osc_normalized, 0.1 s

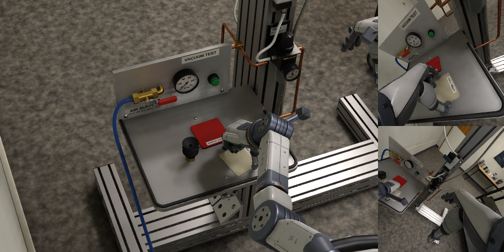R 514 -132 317, 0 0 -100, 100 0 0, 96, tips 15 -12 123, 21 106 124, 4 106 125, -13 107 122, -28 104 102. L 605 76 17, 0 0 -100, -98 -20 0, 47, tips 15 -4 122, 15 -89 123, 6 -44 75, -10 -41 66, -22 -39 59. Camera -237 593 1206, 61 -27 -74, -40 -92 1

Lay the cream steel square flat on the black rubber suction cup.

[0.000, 0.000, 0.000, 0.000, 0.000, 0.000, -1.00, 0.000, 0.000, 0.000, 0.000, 0.000, 0.000, 0.000, 0.000, 0.000, 0.000, 0.000, 0.000, 0.000, 0.000, 0.000, 0.000, -0.001, -0.020, 0.000, 0.000, 0.000, 0.03, 0.000, 0.000, 0.000, 0.000, 0.000, 0.000, 0.000, 0.000, 0.000, 0.000, 0.000, 0.000, 0.000, 0.000, 0.000]
